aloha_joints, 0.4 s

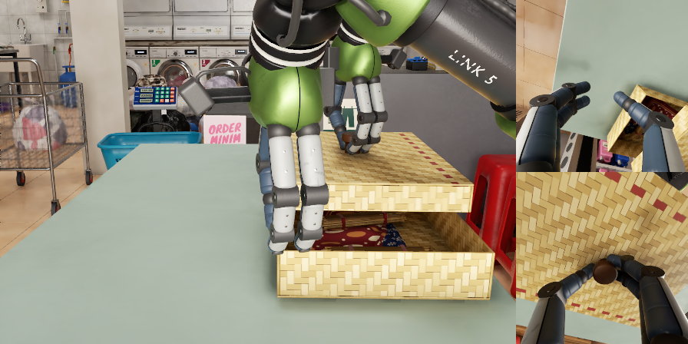R joints -42 28 86 -36 -98 -120, 541 109 928, -3 1 -100, -88 48 3, 14, tips 0 -15 144, 12 15 146, -12 17 146. L joints 41 11 110 43 -111 115, 454 449 922, 0 0 -100, 72 -70 0, 33, tips 0 26 145, 12 -25 146, -12 -24 146. Torso joints 618. Base. Camera 223 842 1088, 53 -81 -25, -84 -55 -1
[0.709, 0.201, 1.923, 0.752, -1.929, 2.005, 0.26, 0.000, 0.026, 0.145, 0.012, -0.025, 0.146, -0.012, -0.024, 0.146, -0.729, 0.497, 1.498, -0.632, -1.703, -2.091, 0.11, 0.000, -0.015, 0.144, 0.012, 0.015, 0.146, -0.012, 0.017, 0.146, 0.618, 0.000, 0.000, 0.000]

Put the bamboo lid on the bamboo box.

[0.708, 0.200, 1.924, 0.752, -1.928, 2.006, 0.26, 0.000, 0.025, 0.145, 0.012, -0.025, 0.146, -0.012, -0.024, 0.146, -0.870, 0.523, 1.432, -0.677, -1.749, -1.958, 0.00, 0.000, -0.004, 0.140, 0.012, 0.005, 0.143, -0.012, 0.009, 0.143, 0.618, 0.000, 0.000, 0.000]
